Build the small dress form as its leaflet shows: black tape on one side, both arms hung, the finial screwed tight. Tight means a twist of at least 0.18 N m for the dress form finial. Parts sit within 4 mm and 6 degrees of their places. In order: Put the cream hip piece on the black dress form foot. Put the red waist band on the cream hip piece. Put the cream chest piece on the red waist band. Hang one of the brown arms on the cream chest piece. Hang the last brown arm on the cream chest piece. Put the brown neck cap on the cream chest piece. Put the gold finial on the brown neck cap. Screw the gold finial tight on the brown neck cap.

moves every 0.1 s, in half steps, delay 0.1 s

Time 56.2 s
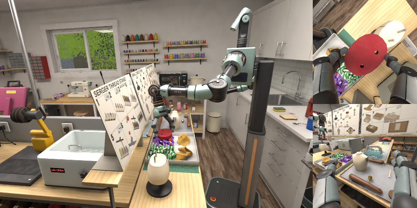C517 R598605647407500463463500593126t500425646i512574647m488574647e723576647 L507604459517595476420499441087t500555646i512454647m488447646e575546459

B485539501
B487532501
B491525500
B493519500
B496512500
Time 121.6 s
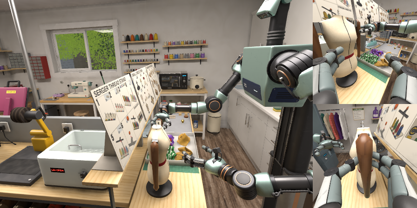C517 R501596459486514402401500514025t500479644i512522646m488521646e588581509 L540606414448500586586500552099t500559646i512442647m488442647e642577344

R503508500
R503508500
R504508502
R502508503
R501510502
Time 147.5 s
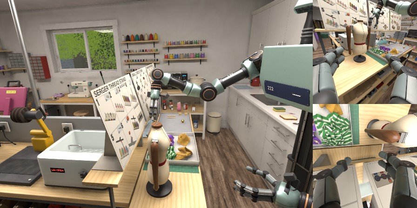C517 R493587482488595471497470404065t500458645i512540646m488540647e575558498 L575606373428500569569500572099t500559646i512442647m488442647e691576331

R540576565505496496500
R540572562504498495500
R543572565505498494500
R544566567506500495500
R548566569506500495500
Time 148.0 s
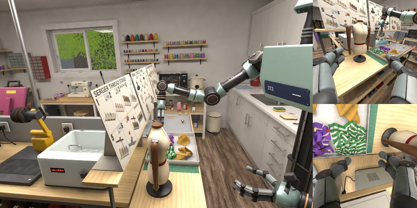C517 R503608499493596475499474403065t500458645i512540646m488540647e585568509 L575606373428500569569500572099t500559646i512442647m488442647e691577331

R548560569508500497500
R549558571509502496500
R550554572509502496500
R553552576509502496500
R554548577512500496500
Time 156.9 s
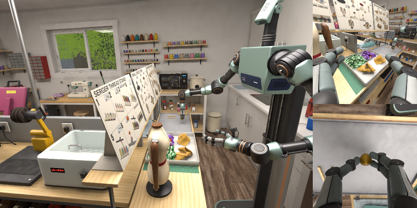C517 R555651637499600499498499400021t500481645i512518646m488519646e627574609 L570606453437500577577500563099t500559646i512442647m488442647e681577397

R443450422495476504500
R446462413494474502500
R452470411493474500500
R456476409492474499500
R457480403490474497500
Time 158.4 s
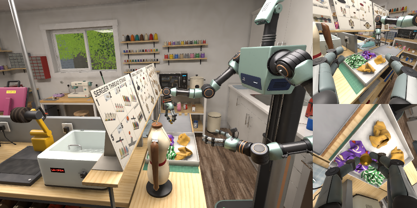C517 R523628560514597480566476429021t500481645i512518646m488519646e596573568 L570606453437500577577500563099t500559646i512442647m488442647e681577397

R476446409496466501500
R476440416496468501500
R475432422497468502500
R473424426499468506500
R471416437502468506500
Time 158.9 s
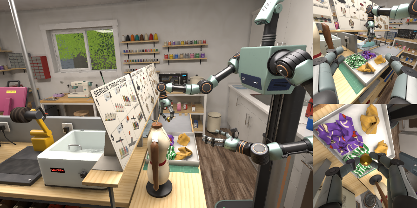C517 R516613536519597482585475454021t500481645i512518646m488519646e585561553 L570606453437500577577500563099t500559646i512442647m488442647e681577397

R470410448503470508500
R468404459505474511500
R469400468507476512500
R469396478508478514500
R471394484508480514500
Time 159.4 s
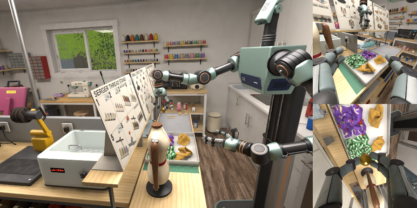C517 R506588523513599492596485477021t500481645i512518646m488519646e577542543 L570606453437500577577500563099t500559646i512442647m488442647e681577397

R476398490509482513500
R481404494509484513500
R488420497505488511500
R495440496503492508500
R500468500504496505500
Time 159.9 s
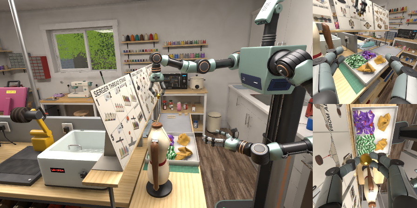C517 R499563521503600500600497490021t500481645i512518646m488519646e574523539 L570606453437500577577500563099t500559646i512442647m488442647e681576397

hold
hold
hold
hold
R506496505
R508498507
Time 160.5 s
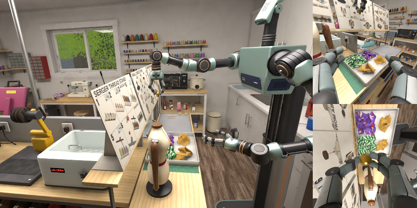C517 R499561520501600501600499492021t500481645i512518646m488519646e574521539 L570606453437500577577500563099t500559646i512442647m488442647e681576397

hold
hold
hold
B500502500
B501510502
B501522506
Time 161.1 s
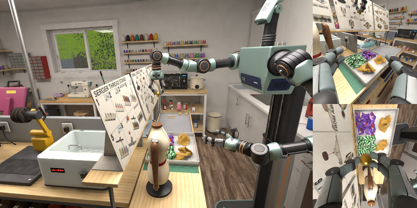C517 R499561521501600501600499492021t500481645i512518646m488519646e574522539 L570606453437500577577500563099t500559646i512442647m488442647e681576397

Ri500492498m500490497 B502535509
B503545511
B503554513
B503559515
R504496502 B503564516
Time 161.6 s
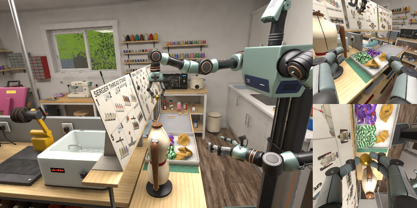C517 R498561495501600501600499495020t500481645i512518646m488519646e572522515 L571606429434501575575500566099t500559646i512442647m488442647e683576377

B503564516
B503562515
B503557514
B503551513
B502541511
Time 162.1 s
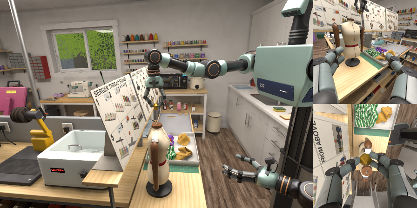C517 R497561451501600502600499501020t500481645i512518646m488519646e569522476 L574606389430500571571500570099t500559646i512442647m488442647e689576345

B501531508
B501519505
hold
hold
hold
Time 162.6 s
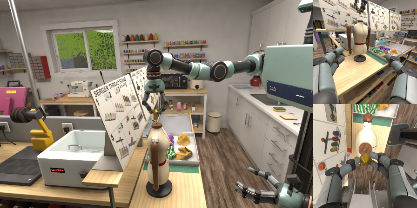C517 R497561431501600502600499504020t500481645i512518646m488519646e569522459 L576606371428500569569500572099t500559646i512442647m488442647e692577331

hold
hold
hold
hold
hold
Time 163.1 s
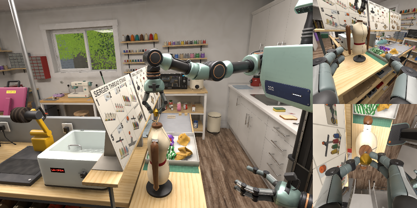C517 R497561432501600502600499503020t500481645i512518646m488519646e569522459 L576606373428500569569500572099t500559646i512442647m488442647e692576331

hold
hold
R505498504
hold
hold
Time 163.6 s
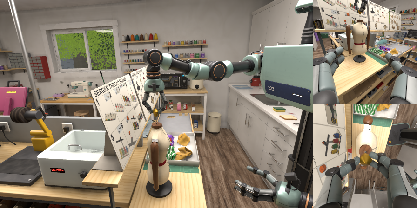C517 R497561432501600501600499503020t500481645i512518646m488519646e569522459 L576606373428500569569500572099t500559646i512442647m488442647e692577331

hold
hold
L502498503 B501500502
B504498505
B506498506
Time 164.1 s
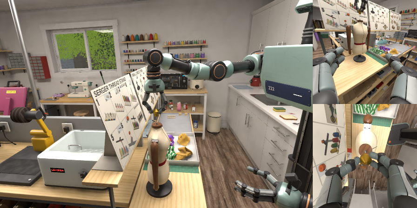C517 R497561431501600502600499504020t500481645i512518646m488519646e569522458 L576606372428500569569500572099t500559646i512442647m488442647e692576331

hold
hold
hold
hold
hold
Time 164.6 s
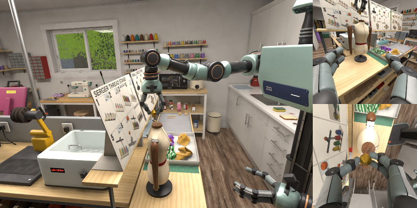C517 R495562430501600502600499505020t500481645i512518646m488519646e567522458 L574606372427500568568500573099t500559646i512442647m488442647e692576331

hold
hold
hold
hold
hold
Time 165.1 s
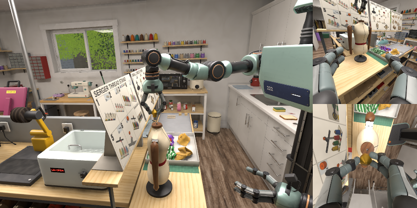C517 R495562430501600502600499505020t500481645i512518646m488519646e567522458 L575606372427500568568500573099t500559646i512442647m488442647e692577332

R507498502 L504496502
Re500494500 L504490502e498494501
Re500490500 L502482503e498486501
R504498505e501490502 L501482502e497484502
R504498505 L501486502e497490502
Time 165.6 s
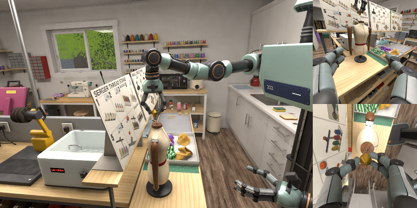C517 R496561430501600502600499505020t500481645i512518646m488519646e567522458 L575604372427500568568500573099t500559646i512442647m488442647e692575331

hold
hold
hold
hold
R510510507
R517524513
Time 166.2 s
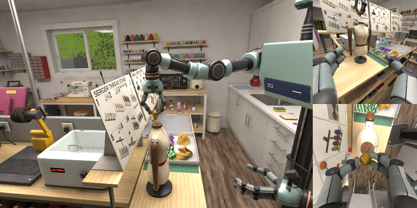C517 R495562430501600502600499505020t500481645i512518646m488519646e567521458 L575603372427500568568500573099t500559646i512442647m488442647e692573332

R515530514
R509524509
R506514505
hold
R504498502
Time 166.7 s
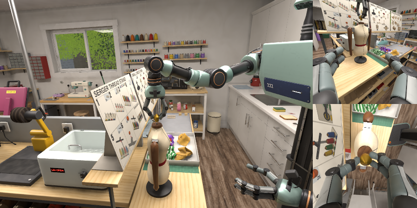C517 R498568432501600501600499505020t500481645i512518646m488519646e569531458 L575603372427500568568500573099t500559646i512442647m488442647e692573331

hold
hold
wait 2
R504500505499502498500
R501502504
R501504504499500498500
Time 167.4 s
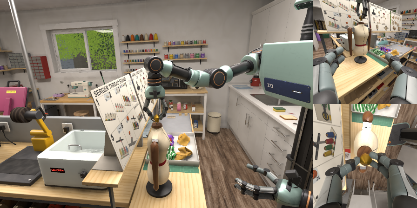C517 R498569432502600501600498504020t500481645i512518646m488519646e569531458 L575603372427500568568500573099t500559646i512442647m488442647e692573331

R502506503
R502506503
R505508504
R505506504
R504498502
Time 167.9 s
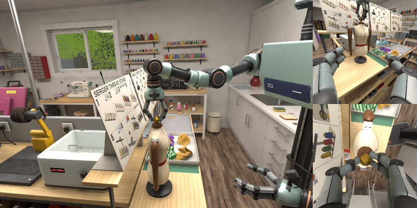C517 R497571432502600501600498504020t500481645i512518646m488519646e569531458 L575603372427500568568500573099t500559646i512442647m488442647e692573331

hold
R502498503
hold
hold
hold
R504498505500508500500
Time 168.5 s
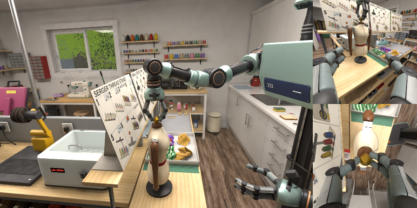C517 R497571432502600501600497504020t500481645i512518646m488519646e569530458 L575603372427500568568500573099t500559646i512442647m488442647e692573332

R504498505501546502500t500510497i500493498
R504498505501586502500t500509497
R504498502503604500500i500494498m500491497
R502498503503608500500t500509497
R502498503501608502500t500508497m500492497
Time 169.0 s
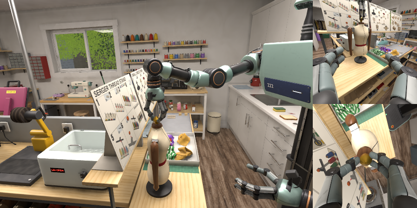C517 R497571432503600501583498444021t500481645i512518646m488519646e569531458 L575603372427500568568500573099t500559646i512442647m488442647e692573331

R502498503501610502500
R502498503503610500500t500508498i500495499
R502498503503608500500
R504498505503608500500
R505500504503610500500
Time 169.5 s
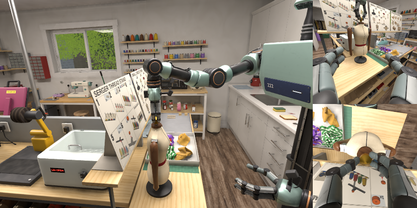C517 R497571432503600501494501400021t500480645i512518646m488518646e569530458 L575603372427500568568500573099t500559646i512442647m488442647e692573331

R504500502504608502500t500508497m500493498
R502498503504610502500t500507498i500497499m500494498
R502500503501610502500t500506498m500495498
R502500503501608502500
R504500505503610500500t500505498i500498499
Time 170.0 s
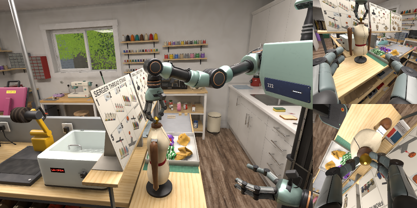C517 R497571432502600501412502453021t500480645i512518646m488519646e569531458 L575603372427500568568500573099t500559646i512442647m488442647e692573332

R504500505503610500500t500506498m500495499
R502498503503610500500t500507498i500497500
R502498503503608500500t500509497i500495499m500493498
R502500503503610500500
R502500503502608503500t500509497m500492498
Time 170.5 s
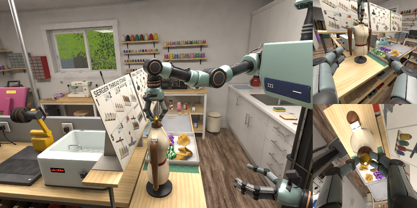C517 R497571432503600501414502551021t500480645i512518646m488519646e569530458 L575603372427500568568500573099t500559646i512442647m488442647e692573332

R504500505504610502500t500508497
R504500505503608500500i500496499m500493498
R502500503503610500500t500507498
R502500503501610502500m500494498
R502500503501606502500
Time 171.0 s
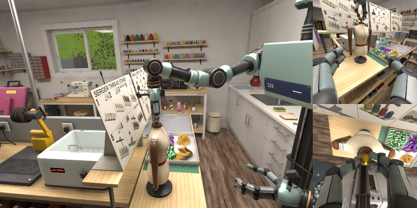C517 R497571432503600501500499600021t500480645i512518646m488519646e569530458 L575603372427500568568500573099t500559646i512442647m488442647e692573332

R504500505503610500500i500497499
R504500505503610500500t500506498
R502500503503602500500
R502500503503564500500
hold
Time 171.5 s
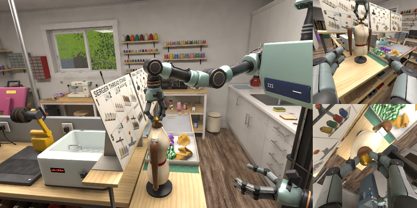C517 R497571432502600501582498557021t500480645i512518646m488519646e569531459 L575603372427500568568500573099t500559646i512442647m488442647e692573332

R505498504500504500500t500507498
Ri500496499
R502500503
hold
hold
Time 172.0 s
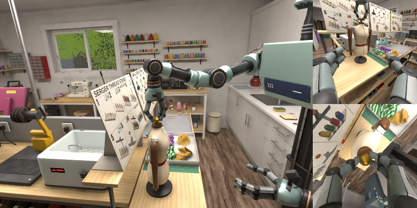C517 R497571432502600501584498553021t500480645i512518646m488519646e569531458 L575603372427500568568500573099t500559646i512442647m488442647e692573332

Rt500505499i500497500m500495499
Rt500502500i500499500m500498500
Rt500499500i500501500m500501500
R504500505500492500500t500498500i500502500m500502500
R504500505500456500500t500497500i500504500m500504500
R502498503497418500500t500496500i500505500m500504500
R504498502496400498500
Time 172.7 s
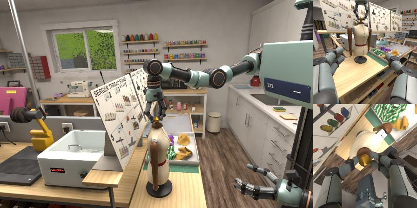C517 R497571432502600501570497572027t500477646i512521647m488522646e569531458 L575603372427500568568500573099t500559646i512442647m488442647e692573332

R505498504497398500500
R504498502497398500500i500502500
R504498502497398500500m500501500
R502496503497398500500
R502498503497398500500t500499500
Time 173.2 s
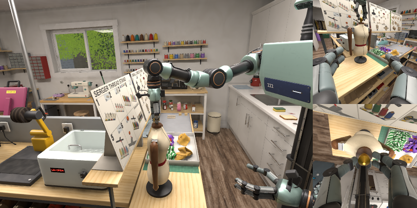C517 R497571432502600501481499598033t500475646i512525647m488524646e569531458 L575603372427500568568500573099t500559646i512442647m488442647e692573331

R502498503497398500500
R504498505497396500500
R504498502496396498500
R504498502496400498500
R502498503497398500500
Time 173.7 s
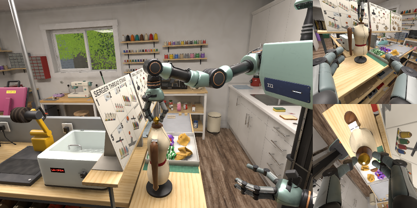C517 R497571432503600501408502540034t500474646i512525647m488525646e569531458 L575603372427500568568500573099t500559646i512442647m488442647e692573331

R504498505497396500500
R505498504497398500500
R502498503497398500500
R502498503497396500500
R502498503497400500500
